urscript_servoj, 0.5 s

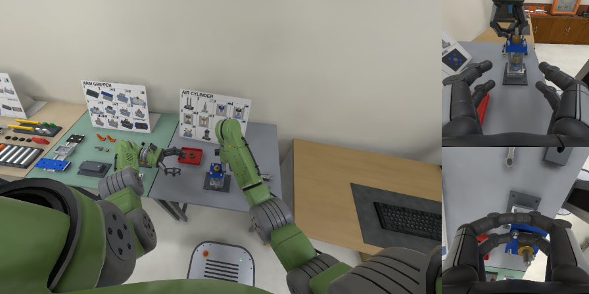R joints -30 3 53 53 127 138 -37, 487 40 151, 0 0 -100, -97 -26 0, 0, tips 19 -6 129, 18 4 129, -18 11 131, -18 -13 131. L joints 39 16 45 8 135 -165 42, 461 259 160, 0 -97 -26, -100 0 0, 72, tips 18 44 147, 18 -44 147, -18 -43 147, -18 44 146. Torso joints 811. Base. Camera 106 13 828, 58 8 -81, 14 -99 0
servoj([-0.5301, 0.0480, 0.9187, 0.9172, 2.2215, 2.4086, -0.6456]) # right
rq_move(255) # right
set_thumb([0.019, -0.006, 0.129]) # right
set_index([0.018, 0.004, 0.129]) # right
set_middle([-0.018, 0.011, 0.131]) # right
set_ring([-0.018, -0.013, 0.131]) # right
servoj([0.6733, 0.2835, 0.7841, 0.1464, 2.3479, -2.8822, 0.7262]) # left
rq_move(109) # left
set_thumb([0.018, 0.044, 0.147]) # left
set_index([0.018, -0.044, 0.147]) # left
set_middle([-0.018, -0.043, 0.147]) # left
set_ring([-0.018, 0.044, 0.146]) # left
set_torso([0.811])
set_base([0.000, 0.000, 0.0000])

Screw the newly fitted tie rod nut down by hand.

servoj([-0.5298, 0.0474, 0.9199, 0.9172, 2.2210, 2.4090, -0.6480]) # right
rq_move(224) # right
set_thumb([0.019, -0.015, 0.131]) # right
set_index([0.018, 0.016, 0.131]) # right
set_middle([-0.018, 0.017, 0.131]) # right
set_ring([-0.018, -0.015, 0.130]) # right
servoj([0.6733, 0.2813, 0.7871, 0.1459, 2.3484, -2.8827, 0.7267]) # left
rq_move(110) # left
set_middle([-0.018, -0.044, 0.147]) # left
set_ring([-0.018, 0.044, 0.147]) # left
set_base([0.000, 0.000, 0.0002])
